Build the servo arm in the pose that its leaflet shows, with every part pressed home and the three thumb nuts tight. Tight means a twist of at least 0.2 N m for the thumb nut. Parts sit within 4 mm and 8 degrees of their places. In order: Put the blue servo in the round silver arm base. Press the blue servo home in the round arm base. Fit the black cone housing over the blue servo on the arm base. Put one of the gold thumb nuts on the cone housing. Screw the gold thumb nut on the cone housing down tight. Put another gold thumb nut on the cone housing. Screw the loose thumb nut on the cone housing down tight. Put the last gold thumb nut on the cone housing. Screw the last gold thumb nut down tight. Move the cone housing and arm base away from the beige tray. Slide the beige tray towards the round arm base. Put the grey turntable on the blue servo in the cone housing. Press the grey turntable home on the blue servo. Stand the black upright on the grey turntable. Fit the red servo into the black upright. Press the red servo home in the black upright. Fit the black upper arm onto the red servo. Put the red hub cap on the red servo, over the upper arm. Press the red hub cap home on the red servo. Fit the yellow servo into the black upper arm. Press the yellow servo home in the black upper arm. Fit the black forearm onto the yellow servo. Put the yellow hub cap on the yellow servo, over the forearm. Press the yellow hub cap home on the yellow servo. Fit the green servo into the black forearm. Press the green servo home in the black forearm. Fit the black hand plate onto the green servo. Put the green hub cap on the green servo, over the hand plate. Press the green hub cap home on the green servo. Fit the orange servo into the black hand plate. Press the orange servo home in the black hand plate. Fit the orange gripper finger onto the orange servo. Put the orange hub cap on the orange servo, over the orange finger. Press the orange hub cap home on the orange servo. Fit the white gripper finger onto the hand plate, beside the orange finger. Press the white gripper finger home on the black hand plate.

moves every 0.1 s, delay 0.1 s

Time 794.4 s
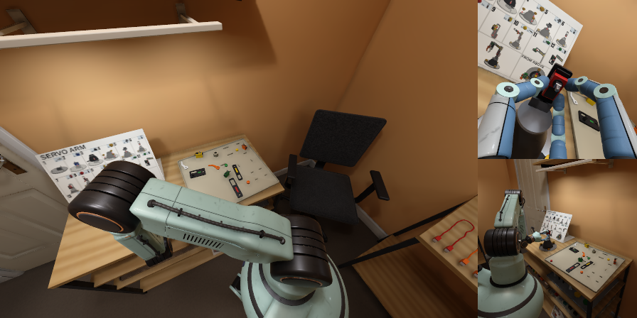C547 R398649338456501590590499544021t500479647i515511645m486510645e439563285 E452548

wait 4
Rt500507497i498496498m504495497
Rt500504498i501498500m500497499
Rt500498499i505501501m494501501
Rt500495499i508502501m491502501
Rt500495500i508502502m491502502
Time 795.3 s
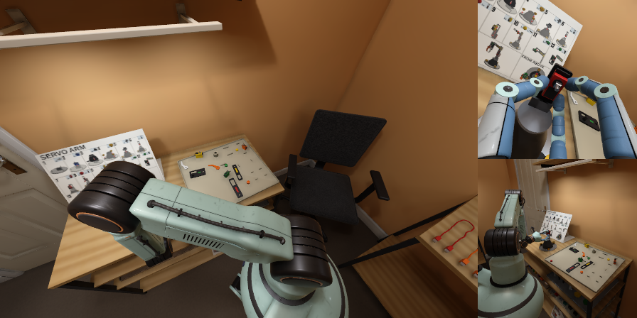C547 R398649338456500590590500544024t500478647i516511645m485511645e439563285 E452548

Rm492503501
R500500500t500499500i502501500m494502501
R501500499m495502501
R502500497
R504500492m500501500
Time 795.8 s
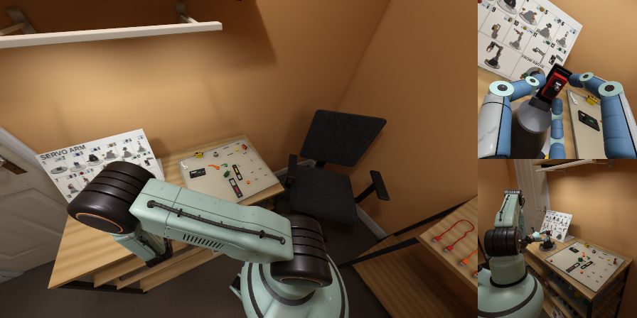C547 R399649337456501590590500544038t500473646i523513646m476513647e439563285 E452548

R506500488i499500500m502500500
R507500485
R507500485m502499500
R506500488
R504500491
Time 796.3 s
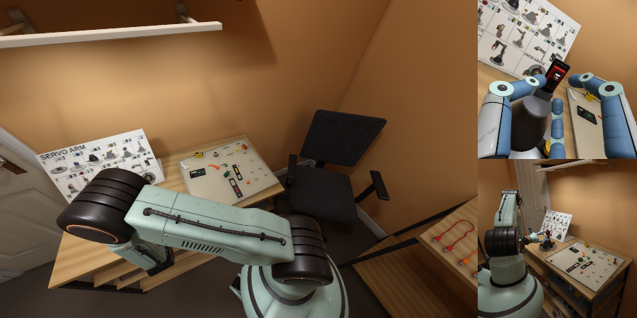C547 R402649331456500590590499544037t500473646i523513646m476514647e439563280 E452548

hold
hold
hold
R503500495t500496500i504502500m496502500
R506500489
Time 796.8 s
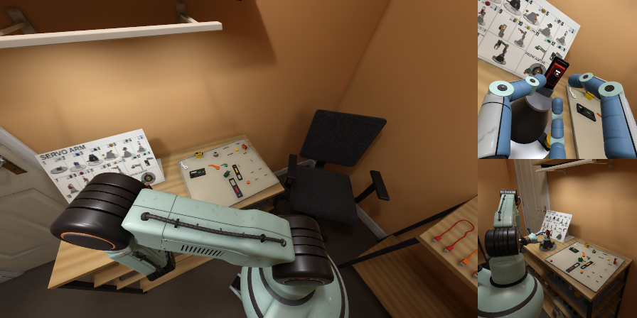C547 R403649329456500590590500544036t500473646i522513646m477513647e439563278 E452548

R509499485499501502500
R512499484498503503500
R514498490498506505500t500499500
R514497498497509508500
R512497507496510511500
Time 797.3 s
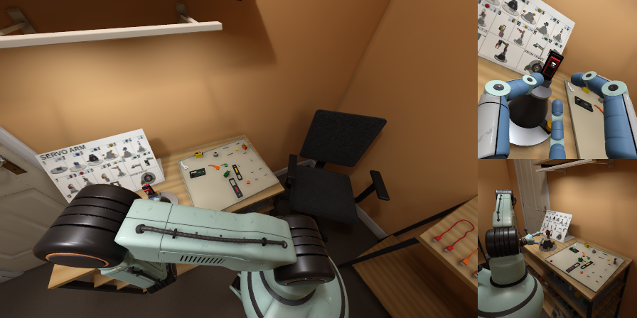C547 R408649322460500591591505540045t500469646i526515646m473515647e439562271 E452548

R511496513495512512500
R510496515495512512500
R511495515495512513500
R511496513496512513500
R511497512496512513500
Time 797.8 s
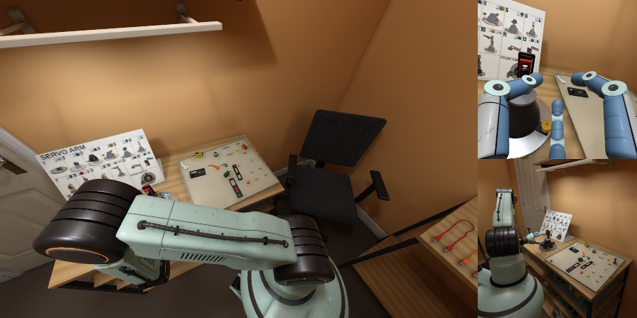C547 R415647328479502598594528520045t500469646i526515646m473515647e440560273 E452548

R511498511496512513500
R512497511497512513500
R512498510497512513500
R511498509497512513500
R510498508497512512500
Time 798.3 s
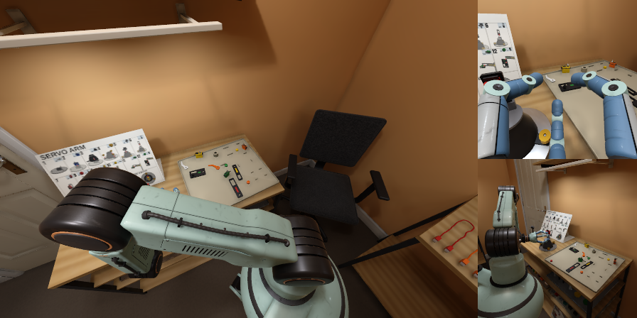C547 R422645335501506600585552497045t500469646i526515646m473515647e441557277 E452548

R510499507498512513500
R510500506498512513500
R511500505498512513500
R510499504498511513500
R510500504499512513500
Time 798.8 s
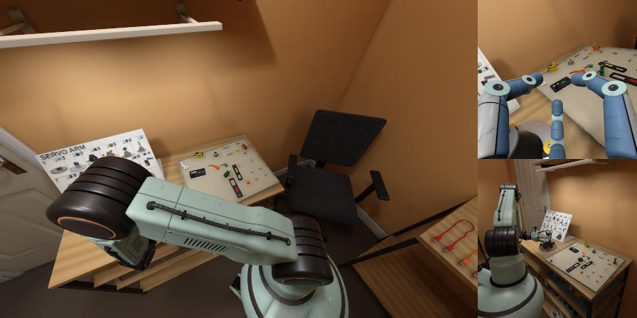C547 R429645338521512597567570477045t500469646i526515646m473515647e443555280 E452548

R510500503499512513500
R509501503499512513500
R508501502499512513500
R507501501499512513500
R507501500500513513500
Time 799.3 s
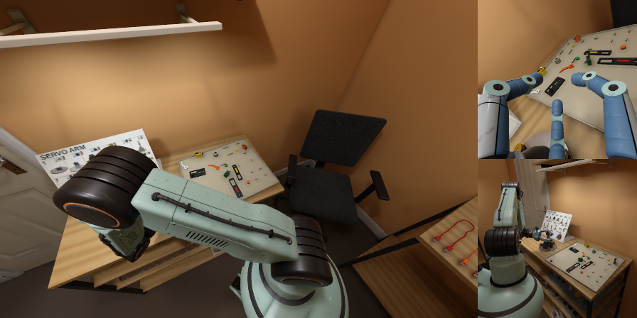C547 R434646339537521590541584463045t500469646i526515646m473515647e445552284 E452548

R507501500500513512500
R506501500500512512500
R505501500500512513500
R505502499501513512500
R504502498501513512500
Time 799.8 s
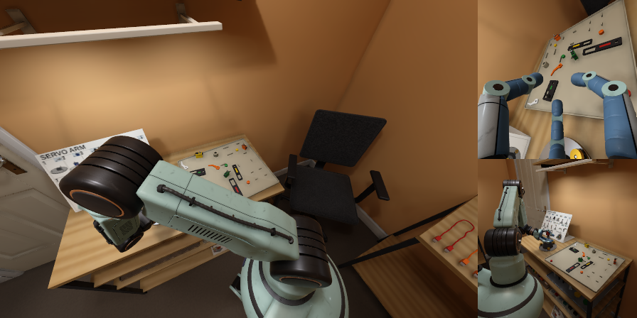C547 R438647339551532580510590458045t500469646i526515646m473515647e447550287 E452548

R503502497501512512500
R503501497501513512500
R502501497501513512500
R501501497501513512500
R500501497501513512500
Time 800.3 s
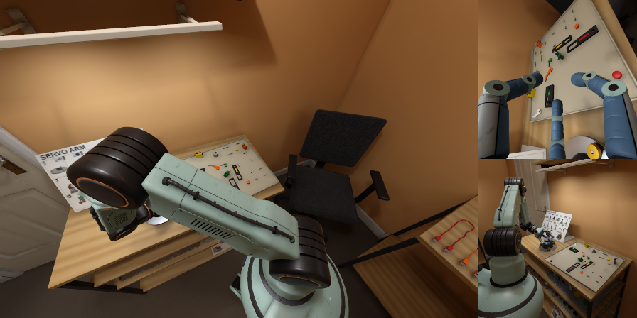C547 R440648337561543567479590462045t500469646i526515646m473515647e449548290 E452548

R499501496501513512500
R499501496501513511500
R498501496501514511500
R497501496501514511500
R497501496502514511500
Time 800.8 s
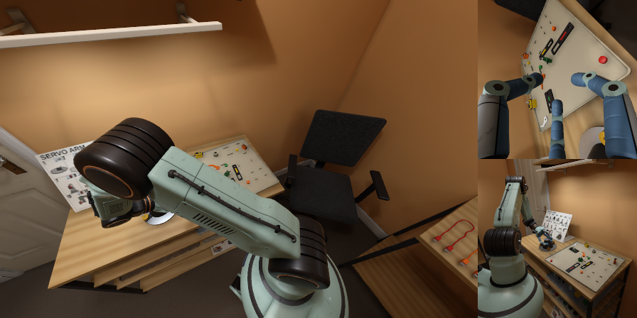C547 R440649334565555552452583473045t500469646i526515646m473515647e451545292 E452548

R496501495502514511500
R495500495501514511500
R494499496501514510500
R494499496501515510500
R493499495501515510500
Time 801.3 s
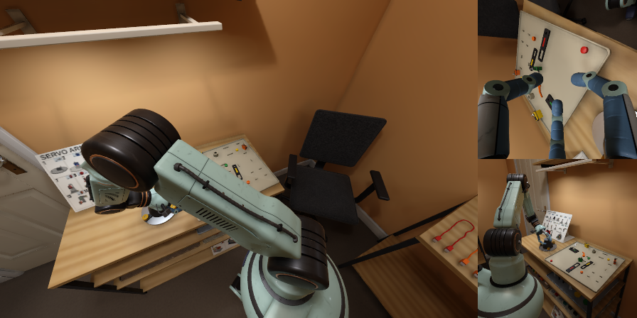C547 R438649331565567537431572491045t500469646i526515646m473515647e454543295 E452548

R492499495501514510500
R491498496501514510500
R490497496501515510500
R490497496501515509500
R489497496501515509500
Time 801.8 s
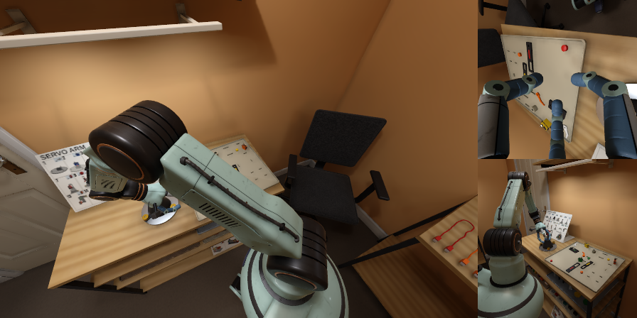C547 R433649328559578522419557515045t500469646i526515646m473515647e456541297 E452548

R488497497501515509500
R489496497501515509500
R488495497501515509500
R487494497500515509500
R486494498500516508500
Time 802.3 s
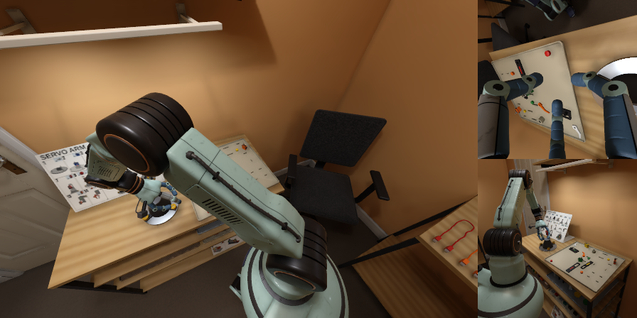C547 R426647326550586508419543539045t500469646i526515646m473515647e459538299 E452548

R486493499500516508500
R485492499499516508500
R486492498499515508500
R485491499500515508500
R484490500500516508500
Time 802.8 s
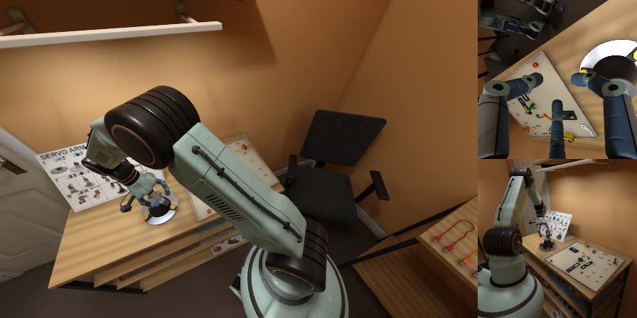C547 R418643325536593495429531563045t500469646i526515646m473515647e462537301 E452548

R484489500499516508500
R483488501498516508500
R482488502498516508500
R483489503498515507500
R483491508498513506500
